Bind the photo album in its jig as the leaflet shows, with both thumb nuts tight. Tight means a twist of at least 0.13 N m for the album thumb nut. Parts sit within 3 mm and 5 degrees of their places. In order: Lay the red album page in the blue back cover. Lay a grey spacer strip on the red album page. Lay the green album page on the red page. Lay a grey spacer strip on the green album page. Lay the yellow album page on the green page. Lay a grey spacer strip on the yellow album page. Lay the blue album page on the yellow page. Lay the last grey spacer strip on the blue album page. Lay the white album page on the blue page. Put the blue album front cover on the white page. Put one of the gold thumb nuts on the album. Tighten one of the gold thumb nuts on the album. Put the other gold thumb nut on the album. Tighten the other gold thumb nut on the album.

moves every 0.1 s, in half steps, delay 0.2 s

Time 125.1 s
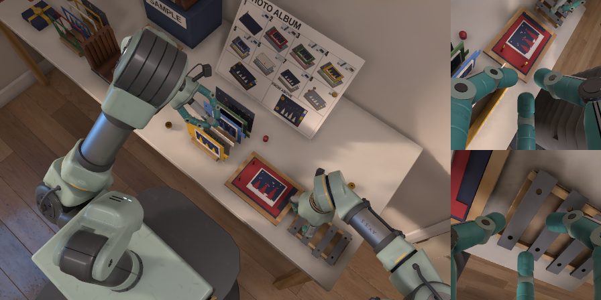C565 R564733308500600500576500435044t500470647i526515647m474515647e594658247 L498689361566567465526437427019t500518647i515491647m485491647e475602332

R498500499t500503499i497498499m503498499
R498504499t500506498i492495497m508496497
R498508499t500502499i497498499m503499499
R498510499t500505499i493496498m506496498
R500512500t500497502i504502502m496502502
R500512500
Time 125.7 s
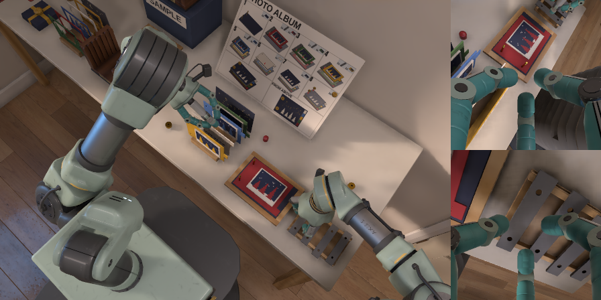C565 R564734308500600500576500435034t500474645i521512645m479512645e594659247 L498689361566567465526437427019t500518647i515491647m485491647e475602332

R498514499t500497501
R497512501t500499500
R496514500
R498512499
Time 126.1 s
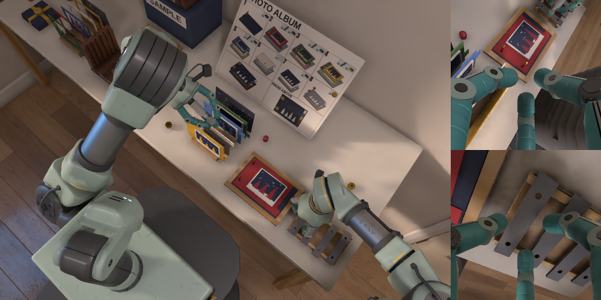C565 R564737308500600500576500435040t500472647i524514647m475514646e594660247 L498689361566567465526437427019t500518647i515491647m485491647e475602332

R498514499
R498512499
R498512499
R496510500
